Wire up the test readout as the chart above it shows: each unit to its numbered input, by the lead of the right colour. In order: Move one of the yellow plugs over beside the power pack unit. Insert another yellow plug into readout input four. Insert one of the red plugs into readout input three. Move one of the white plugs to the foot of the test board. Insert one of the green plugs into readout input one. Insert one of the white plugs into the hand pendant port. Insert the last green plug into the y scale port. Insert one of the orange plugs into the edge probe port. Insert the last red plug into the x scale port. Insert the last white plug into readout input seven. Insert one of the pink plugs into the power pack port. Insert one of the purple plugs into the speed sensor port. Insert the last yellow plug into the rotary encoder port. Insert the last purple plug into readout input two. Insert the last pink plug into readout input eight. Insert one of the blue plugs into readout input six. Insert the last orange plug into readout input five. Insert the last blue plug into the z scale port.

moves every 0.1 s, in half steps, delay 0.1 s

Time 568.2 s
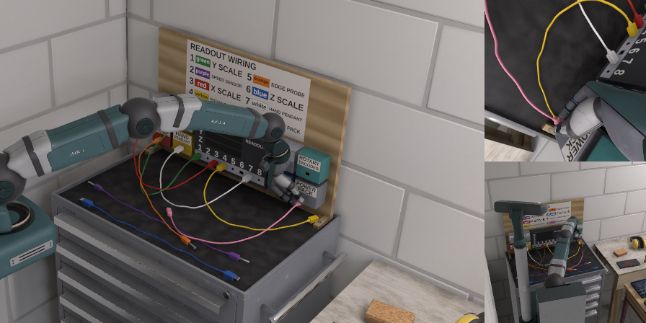C529 R557766677568567470462568563002t513528625i519549620m505540564e455694643

R504500502t505516496
R503502504t506517496i500491496
Rt505518495i500491495
Rt505518495
hold
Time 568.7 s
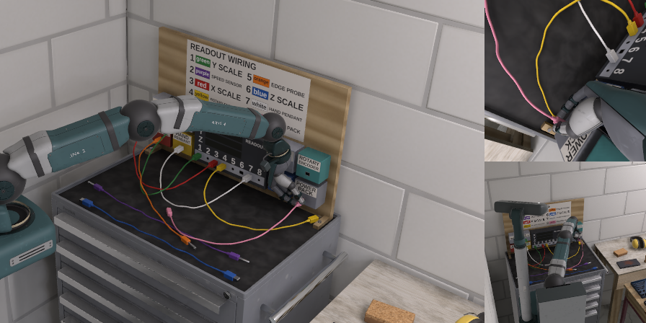C529 R557767678568567470462568563001t515529625i521550621m505540564e455695643

hold
R502500502
hold
R504500502
hold
R503500504
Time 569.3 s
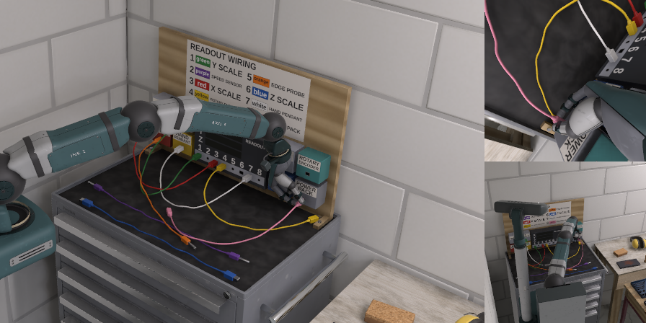C529 R558766678568567470462568563001t516529625i521550621m505540564e455696643

R503498504
hold
R504500502
hold
hold
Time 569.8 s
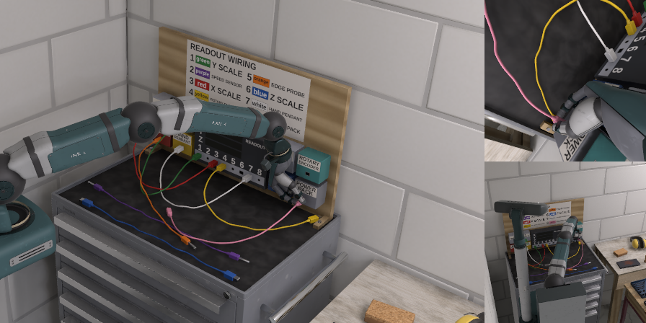C529 R558766678568567470462568563001t516529625i521550621m505540564e456696644

R500500500
R498500500
hold
R500500500500500500500
hold
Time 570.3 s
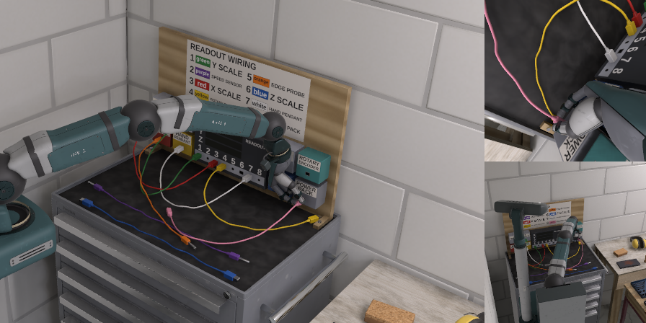C529 R557766678568567470462568563001t515529625i521550621m505540564e455695643

hold
Rt500490500i500503502
Rt500488500
Rt501487500i500504502
Rt499487499i501504502
Ri500501501
Rt499498499i500498500
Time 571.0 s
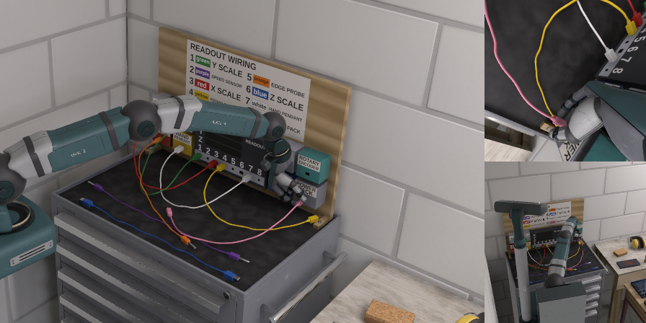C529 R558766678568567470462568563019t515513625i522555624m505540564e455695643

Rt500503500i499497500
Rt500504500
Rt500503500i500500501
Ri500502501
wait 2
R496502498
